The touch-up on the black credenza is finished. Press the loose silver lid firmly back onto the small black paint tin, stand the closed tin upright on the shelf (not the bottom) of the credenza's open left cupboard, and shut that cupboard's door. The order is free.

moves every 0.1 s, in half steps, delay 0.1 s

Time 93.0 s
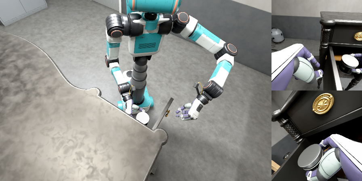C556 R524703338581533452448503415066t514508623i520589623m503589623r487587620l472583606e464700456 L570676336436576509517503598000t515464622i516441621m506464586r492469578l481467571e648639426

R500538500e512540503 L498540502e502552498
R500538500e512540503 L500538502e502552500
R500540502e510540503 L500538500e502552498
R500540502e512540505 L500540500e502554498
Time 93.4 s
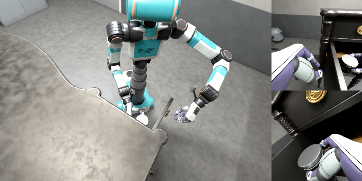C556 R524712338581533452448503415066t514508623i520589623m503589623r487587620l472583606e467709457 L570685337436576509517503598000t515464622i516441621m506464586r492469578l481467571e648650426

R498540500e514540505 L500540500e502554498
R500538500t505545485i500470498e514540503 L500538502e502556500
R500532500e514540503 L500532502e502554500
R500522500e516538503 L500524502e502548498
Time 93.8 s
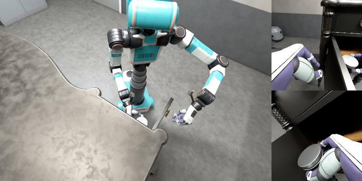C556 R524721338581533452448503415066t515508623i521589622m503589623r487587620l472583606e470718458 L570694337436576509517503598000t515464622i516441621m506464586r492469578l481467571e648663426

Re516522503 Le500532498
hold
hold
L498502500
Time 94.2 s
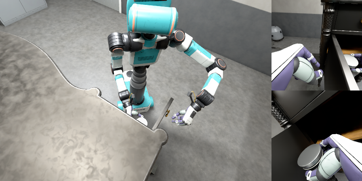C556 R524723338581533451448503415066t516508623i521590622m503589623r487587620l472583606e473723458 L570696337436576509517503598000t515464622i516441621m506464586r492469578l481467571e649669426

hold
hold
hold
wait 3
Re490500499
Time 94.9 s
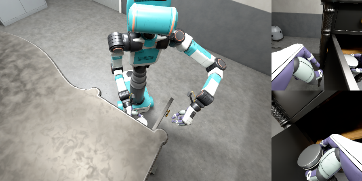C556 R524723338581533452448503415066t516508623i521590622m503589623r487587620l472583606e473723458 L570696337436576509517503598000t515464622i516441621m506464586r492469578l481467571e648670425

Rt502545485e463500489
Re438498481
Re430496475
Re432494471
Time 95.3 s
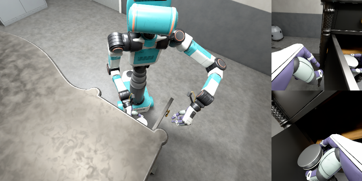C556 R524723338581533451448503415066t515508623i521589622m503589623r487587620l472583606e465723456 L570696337436576509517503598000t515464622i516441621m506464586r492469578l481467571e648670425

Re433490469
Re433488465
Re435484461
Re437482459
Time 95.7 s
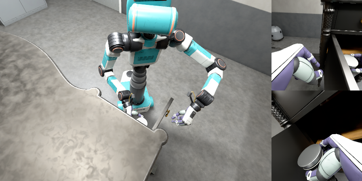C556 R524723338581533451448503415066t515508623i521589622m503589623r487587620l472583606e451721449 L570696337436576509517503598000t515464622i516441621m506464586r492469578l481467571e648670425

Re438478453
Re440476451
R494498498500504498500e470486472
R489500493500512500500e508504503
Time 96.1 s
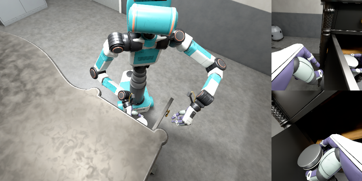C556 R523723338581533451447503415066t515508623i521589622m503589623r487587620l472583606e437716439 L570696337436576509517503598000t515464622i516441621m506464586r492469578l481467571e648670425

R485500491500520500500e536516521
R479502488498526500500e548522528
R477502484498530498500e560524529
R474500480500532498500
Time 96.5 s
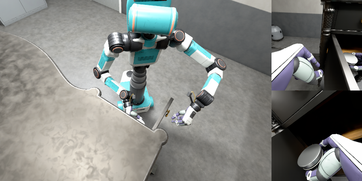C556 R519724335572532438434503425066t515508623i521589622m503589623r487587620l472583606e443719442 L570696337436576509517503598000t515464622i516441621m506464586r492469578l481467571e648670425

R475502482500534500500
R473502482498536500500e567516513
R474504480498536500500t501545485m501484498e550512496
R474502478500534498500e539510481
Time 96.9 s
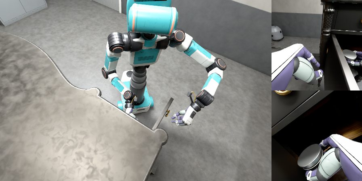C556 R513724329553531421417502445066t515508623i521589622m503589623r487587620l472583606e458723447 L570696337436576509517503598000t515464622i516441621m506464586r492469578l481467571e648670425

R468504470500534498500e523510462
R459502457500534500500e505506441
R447502442500530500500e490500427
R441502432500524500500e493498432
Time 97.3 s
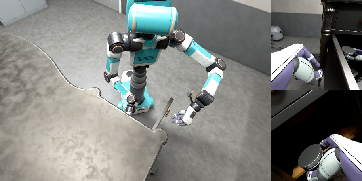C556 R504725319531531410405503468066t513508623i521589623m504589623r487587620l472583606e463725439 L570696337436576509517503598000t515464622i516441621m506464586r492469578l481467571e648670425

R442504430500518500500e501498442
R449504434500514500500
R457506443500508500500t504545485e509498463
R466508454500504500500e508498473
